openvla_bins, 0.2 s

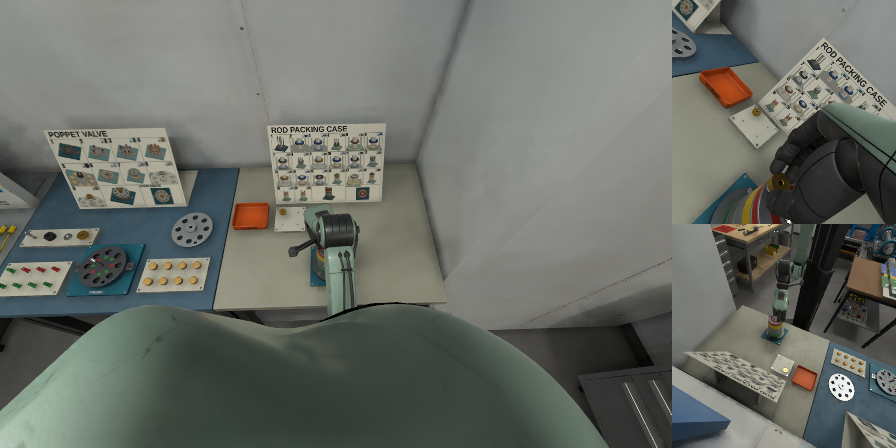R -54 43 855, 0 53 85, -30 -81 51, 17, tips 19 36 148, 31 72 150, 8 73 149, -13 52 67. Base. Head 34 58. Camera 945, 0 -53 -85

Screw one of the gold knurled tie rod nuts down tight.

128 128 128 128 143 153 5 128 128 128 128 128 128 128 128 128 128 128 128 128 128 128 128 128
